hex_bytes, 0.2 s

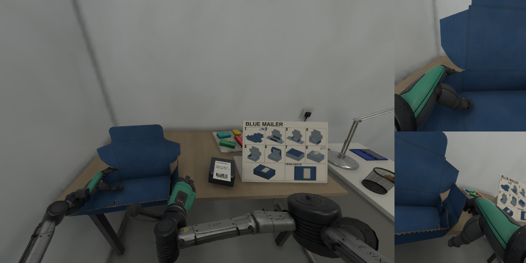R -71 461 319, -19 84 52, 38 -42 82, 86, tips 15 -4 125, 21 97 125, 4 97 125, -13 98 122, -27 95 107. L -361 512 420, 53 66 54, 39 38 -84, 74, tips 23 -9 126, 21 -99 126, 4 -98 125, -12 -97 122, -28 -98 106. Base. Camera 1289, 1 50 87, 100 -1 0

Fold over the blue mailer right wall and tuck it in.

92385283E8238127641BA8008008008008008008008008008008008008008008008008008008008008002517FC83B7FA8007DF7FD800800800800800800800800800800800800
